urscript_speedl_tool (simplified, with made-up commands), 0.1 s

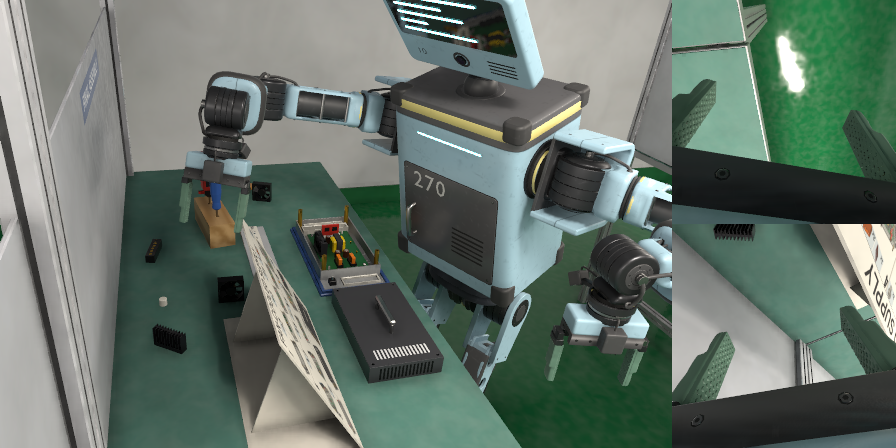R -203 497 937, -12 94 -31, 99 9 -12, 92. L 445 622 707, 0 100 -1, 100 0 -3, 110. Base. Camera 806, 3 46 89, 100 -6 0

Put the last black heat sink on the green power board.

right: speedl(in_tool([0.017, -0.127, 0.085, 0.05, -0.16, 0.40]), a=5)
right: rq_move(42)
left: speedl(in_tool([0.000, 0.000, 0.000, 0.00, 0.00, 0.00]), a=5)
left: rq_move(0)
set_base([0.000, 0.000, 0.00])
